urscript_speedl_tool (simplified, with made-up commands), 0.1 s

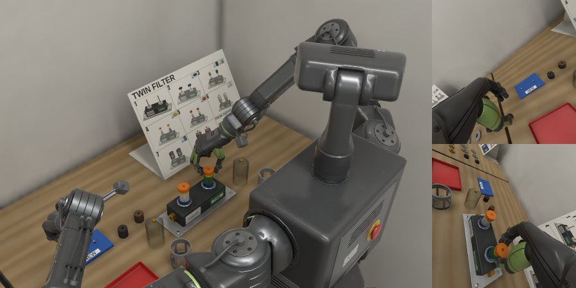R -18 919 1035, 0 100 0, -100 0 -3, 28, tips 15 24 125, 24 67 126, 6 67 126, -10 40 66, -21 39 60. L -312 839 696, 0 100 0, 72 0 -69, 35, tips 15 -22 124, 24 -72 125, 7 -72 126, -10 -40 66, -21 -39 60. Base. Camera 1862, 0 62 78, 100 -1 0

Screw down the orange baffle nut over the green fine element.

right: speedl(in_tool([0.000, 0.000, 0.000, 0.00, 0.00, 0.00]), a=5)
right: rq_move(226)
right: set_thumb([0.010, 0.072, -0.024])
right: set_index([-0.004, -0.030, -0.010])
right: set_middle([-0.005, -0.029, -0.014])
right: set_ring([0.001, -0.001, -0.024])
right: set_little([-0.001, 0.001, -0.010])
left: speedl(in_tool([0.000, 0.000, 0.000, 0.00, 0.00, 0.00]), a=5)
left: rq_move(160)
left: set_thumb([0.000, 0.000, 0.000])
left: set_index([0.000, 0.000, 0.000])
left: set_middle([0.000, 0.000, 0.000])
left: set_ring([0.000, 0.000, 0.000])
left: set_little([0.000, 0.000, 0.000])
set_base([0.000, 0.000, 0.00])
